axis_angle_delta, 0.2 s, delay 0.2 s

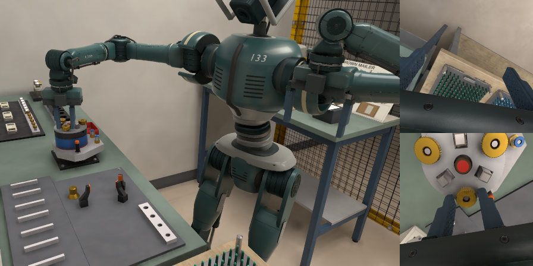R 446 -433 135, 0 0 -100, -78 63 0, 32. L 253 291 302, 0 0 -100, 0 100 0, 110. Base. Camera 934 519 536, -72 -58 -38, -64 76 6

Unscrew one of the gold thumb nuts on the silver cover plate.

right position: -0.1 -0.1 0.0; rotation: 0.00 0.00 1.00 38.3; gripper: 0.0
left position: 0.0 0.0 0.0
base: 0.0 0.0 0.0
